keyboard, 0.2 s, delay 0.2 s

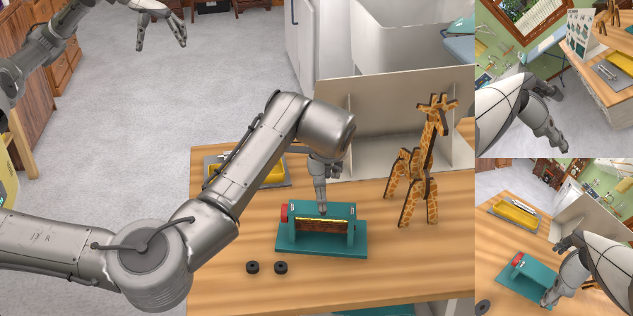R 115 617 798, 0 100 0, 20 0 98, 100, tips 9 -7 134, 26 108 135, 7 110 135, -11 44 71. L -256 492 1343, 0 100 0, -98 0 -17, 104, tips 9 10 133, 25 -112 135, 6 -113 135, -11 -113 131. Camera 758, -5 55 83, 100 8 0

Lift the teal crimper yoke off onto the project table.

R> d1 f14 w1 x31 thumb 1 3 0 index 0 -4 0 middle 0 -4 0
